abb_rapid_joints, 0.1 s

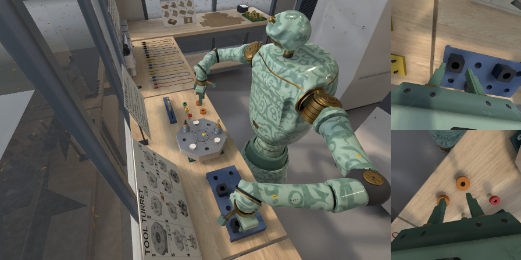R joints 51 63 -46 131 118 -126 -46, 379 -285 882, 0 0 -100, 53 85 0, 48. L joints 109 73 -107 96 120 -96 52, 478 446 903, 0 0 -100, -1 -100 0, 48. Torso joints 270. Base. Camera 674 628 1621, -18 -66 -73, -96 29 -3
T_ROB_R: MoveAbsJ [50.9,63.4,-45.9,131.1,118.0,-126.3,-45.8], vmax, fine, tool0;
T_ROB_R: g_MoveTo 48.1;
T_ROB_L: MoveAbsJ [108.7,72.7,-107.2,96.4,120.5,-96.3,52.0], vmax, fine, tool0;
T_ROB_L: g_MoveTo 47.7;
Set_torso [270.4];
Set_base [0.0,0.0,0.0];

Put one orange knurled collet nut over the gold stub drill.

T_ROB_R: MoveAbsJ [38.6,69.2,-36.8,128.2,110.4,-117.9,-73.1], vmax, fine, tool0;
T_ROB_L: MoveAbsJ [108.8,72.7,-107.2,96.3,120.5,-96.3,52.0], vmax, fine, tool0;
Set_base [0.0,0.1,0.0];
